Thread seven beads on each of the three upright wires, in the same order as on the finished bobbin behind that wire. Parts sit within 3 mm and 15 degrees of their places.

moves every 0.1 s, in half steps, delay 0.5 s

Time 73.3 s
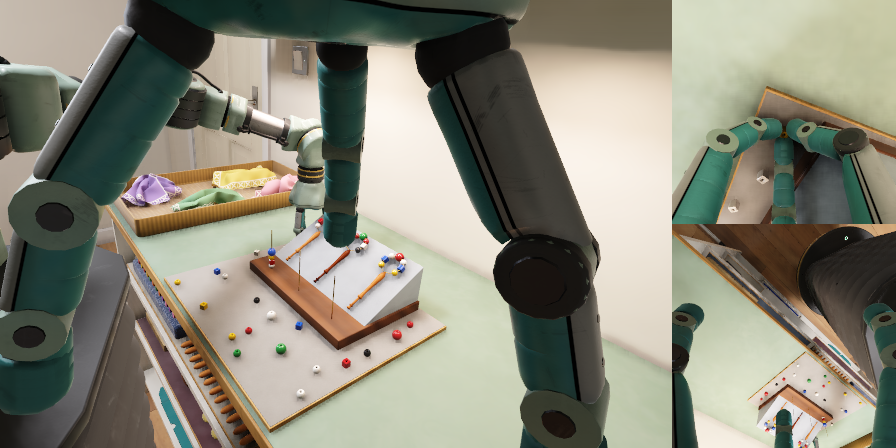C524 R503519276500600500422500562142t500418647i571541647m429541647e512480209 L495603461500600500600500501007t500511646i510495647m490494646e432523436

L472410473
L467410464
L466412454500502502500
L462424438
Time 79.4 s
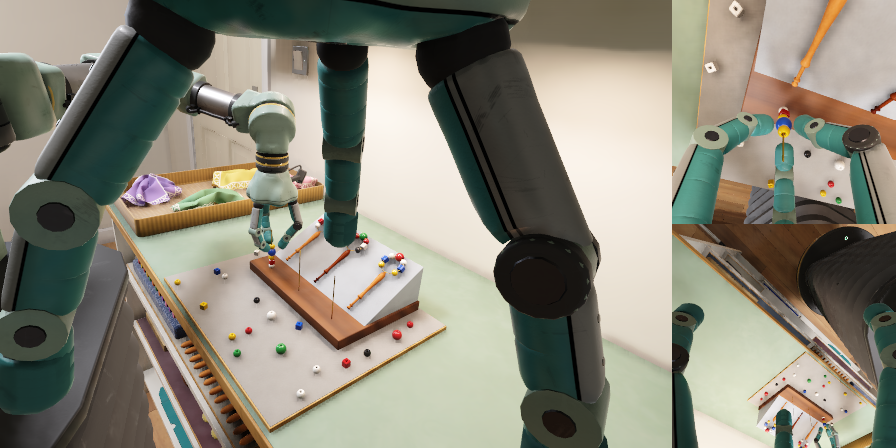C524 R503519276500600500422500562142t500418647i571541647m429541647e513479209 L478587423500600500600500496022t500519647i517491647m483491647e411515439

L505434489
L511432476500498500500e518470498
L526452452500496500500
L541472428500492500500
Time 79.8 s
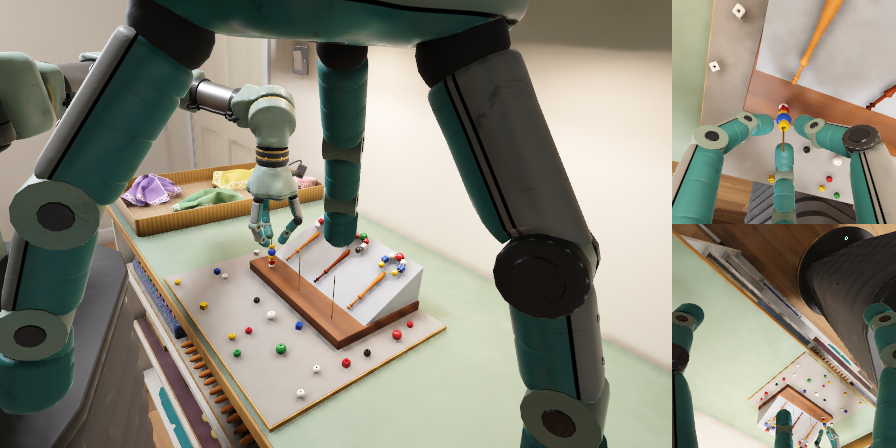C524 R503519276500600500422500562142t500418647i571541647m429541647e513479209 L478582423500600500600500496022t500519647i517491647m483491647e411514439

L553492409500490502500
L558500398500488500500
L562502397500486500500
L560502400500486500500e605494471
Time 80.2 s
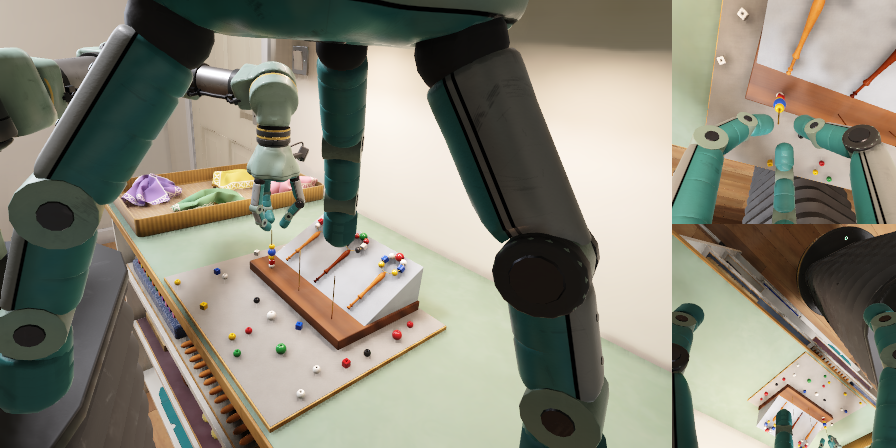C524 R503519276500600500422500562142t500418647i571541647m429541647e513479209 L480574421500600500600500497022t500519647i517491647m483491647e411512439

L560500400500486500500
L558500400500486500500
L558496400498486498500
L558496400498486498500
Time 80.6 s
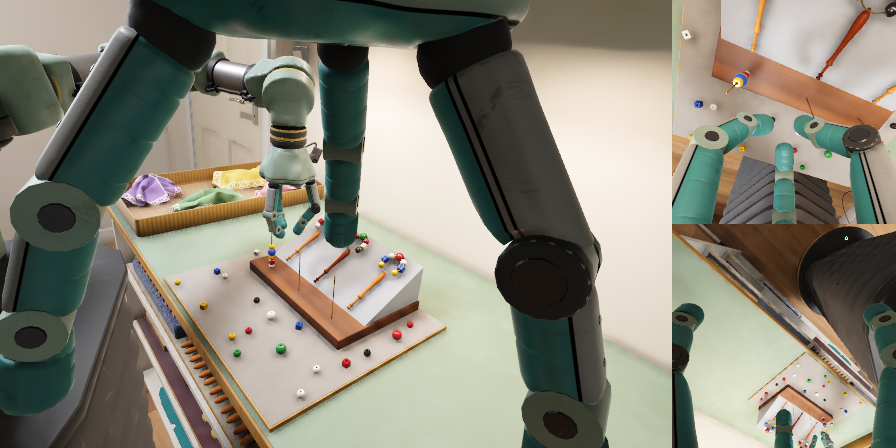C524 R503519276500600500422500562142t500418647i571541647m429541647e513479209 L488572407500600500600500502022t500519647i517491647m483491647e423509438

L556500400498486498500
L556504402500486500500
L556518402500486500500
L553534407500486500500
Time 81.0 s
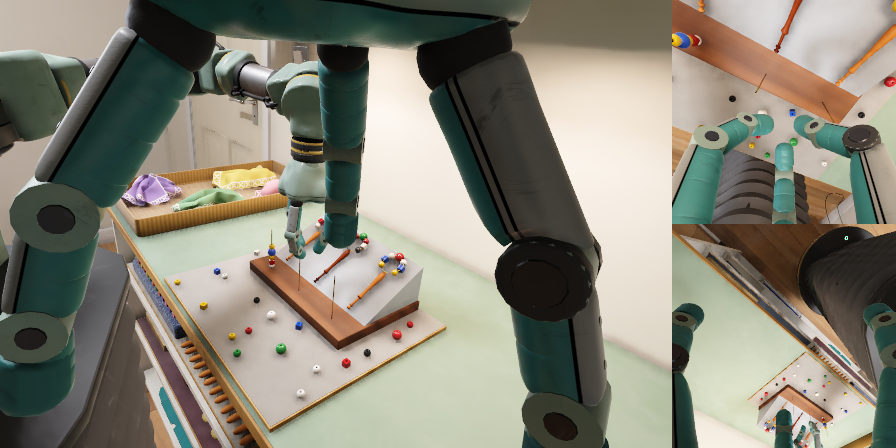C524 R503519276500600500422500562142t500418647i571541647m429541647e512480209 L499573389500600501599500511022t500519647i517491647m483491647e443508431

L543558424500488498500
L531578446500488498500
L518588469500488498500
L510586485500488498500
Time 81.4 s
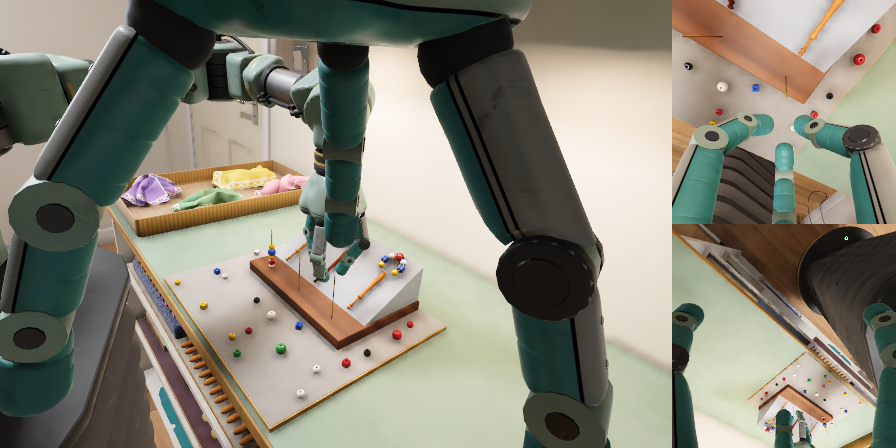C524 R503519276500600500422500562142t500418647i571541647m429541647e512480209 L507573375500600500598500518022t500519647i517491647m483491647e455509425

L503576496500490500500
L500564498
L498550500
L496540499500498498500
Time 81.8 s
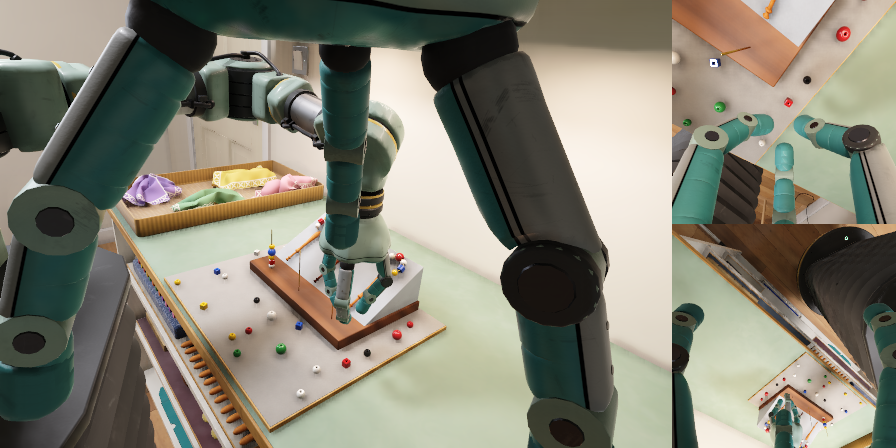C524 R503519276500600500422500562142t500418647i571541647m429541647e512480209 L515583363500600500597500525022t500519647i517491647m483491647e467514416

L496528499
L496518499
hold
L496504499
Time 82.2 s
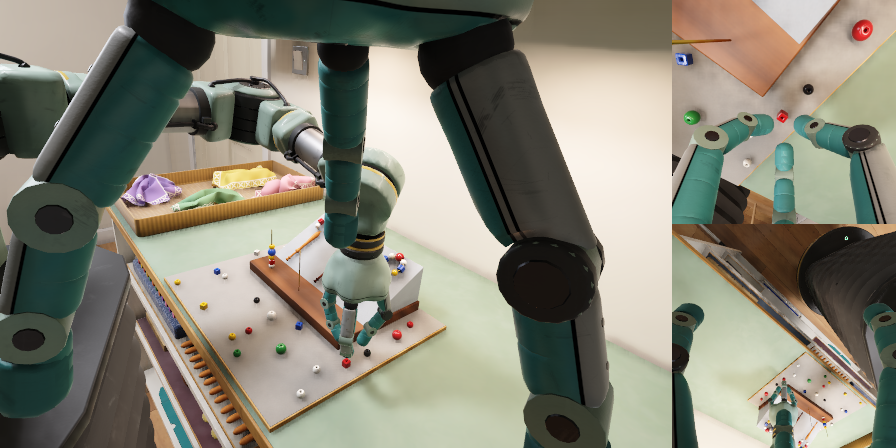C524 R503519276500600500422500562142t500418647i571541647m429541647e512480209 L516596362499600500595501530022t500519647i517491647m483491647e470524413

hold
hold
hold
hold
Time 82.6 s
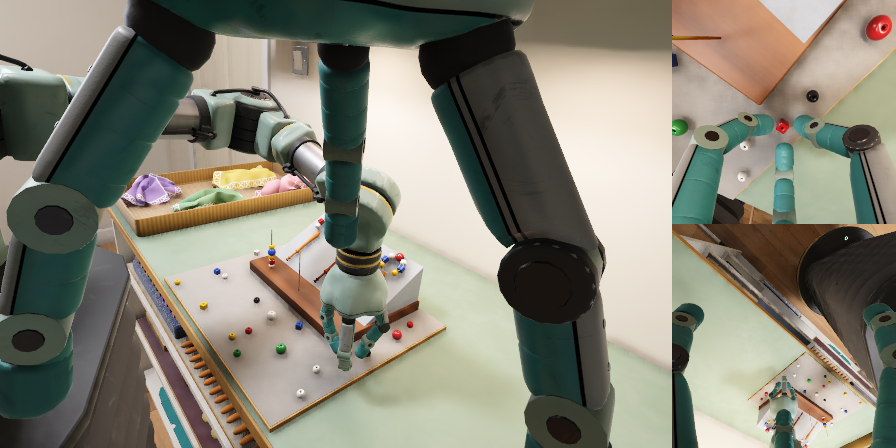C524 R503519276500600500422500562142t500418647i571541647m429541647e512480209 L515601362500600500595500531022t500519647i517491647m483491647e469527413

hold
hold
L498498502
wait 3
L496500501
L496504499
L496508499
L498510498
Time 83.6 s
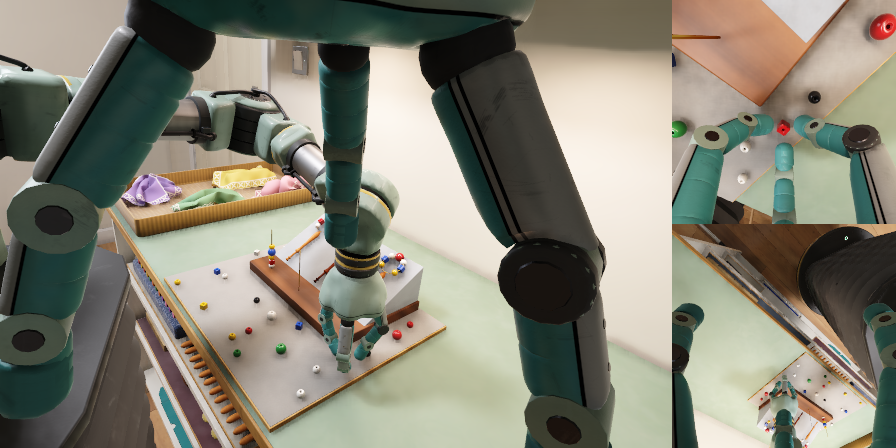C524 R503519276500600500422500562142t500418647i571541647m429541647e512480209 L515601362500600500595500531022t500519647i517491647m483491647e469527413

L498508498
L498506498
hold
hold
Lt500496500i496502500m504502500
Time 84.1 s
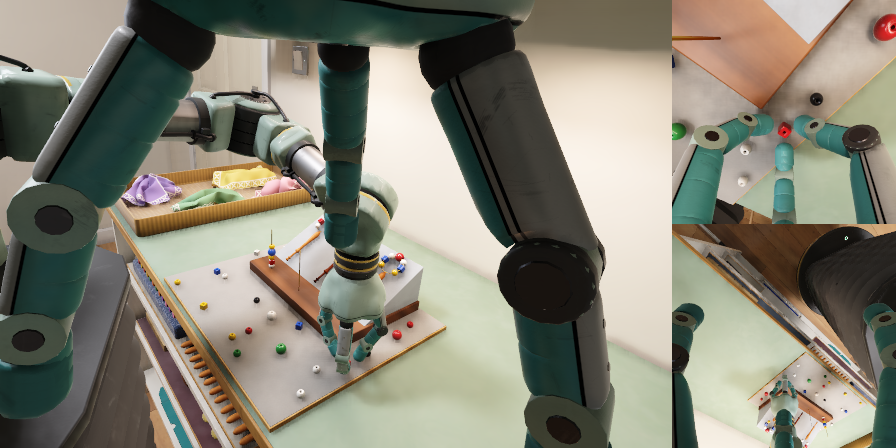C524 R503519276500600500422500562142t500418647i571541647m429541647e512480209 L515602362500600500595500531022t500519647i517491647m483491647e469528413

Lt500495500i495503500m505502500
Lt500495500m505502500
Lt500495500i495503500m505503500
Lt500496499i495503498m505503498
Lt500497498
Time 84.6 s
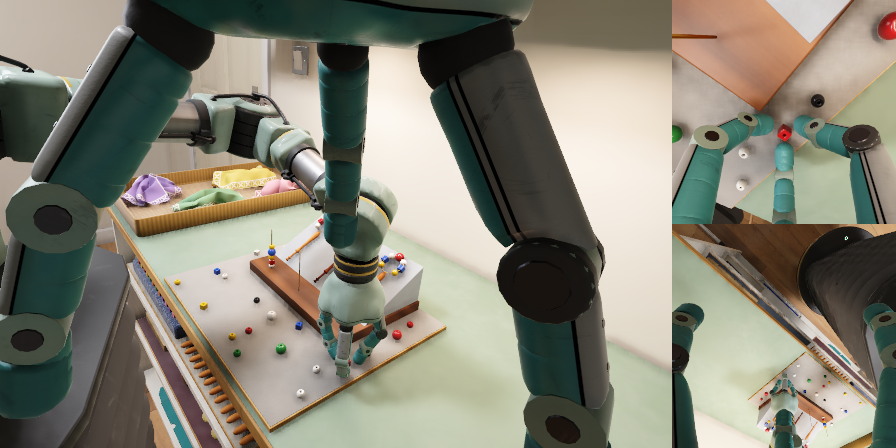C524 R503519276500600500422500562142t500418647i571541647m429541647e512480209 L515603362500600500595500531022t500519647i517491647m483491647e469529413

Lt500496498i495502497m505504497
L498500500i496502498
hold
hold
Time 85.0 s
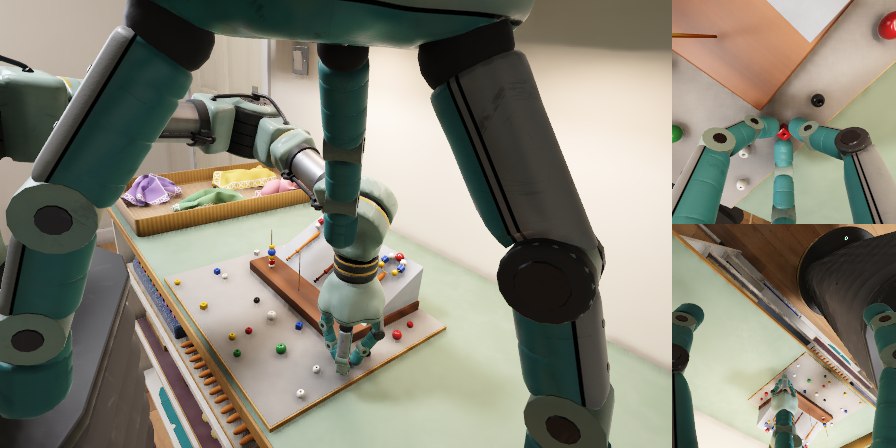C524 R503519276500600500422500562142t500418647i571541647m429541647e512480209 L515603362500600500595500531011t500513647i512494647m488493647e469529413

L498494500
L498488500
L498472498
L498456498
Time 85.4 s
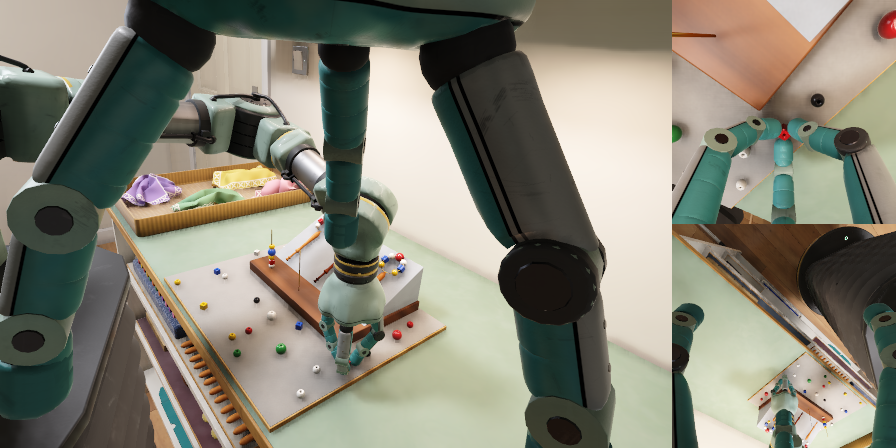C524 R503519276500600500422500562142t500418647i571541647m429541647e512480209 L515603362500600500595500531009t500513647i510495646m489493647e469529413

L496440499
L494426499
L494412497
L491398495
L488390500
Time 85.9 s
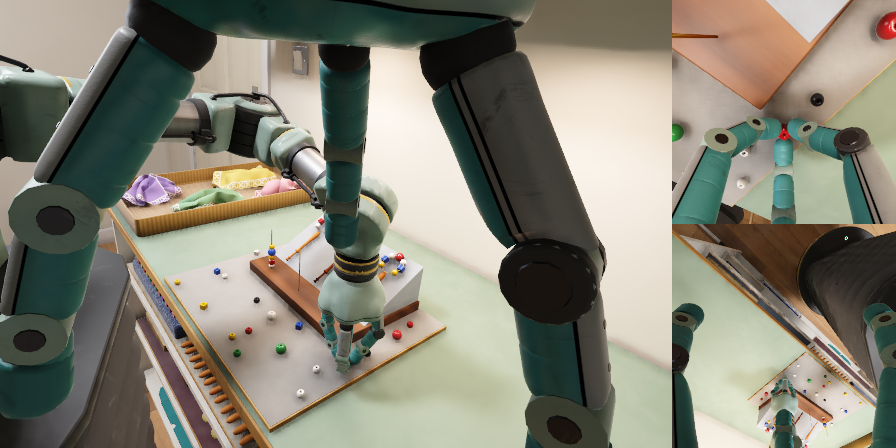C524 R503519276500600500422500562142t500418647i571541647m429541647e512480209 L515602362500600500595500531009t500513647i510495646m489493647e469528413

L481390510500502502500
L468410536500506502500
L456438564500510502500
L446468585500514500500
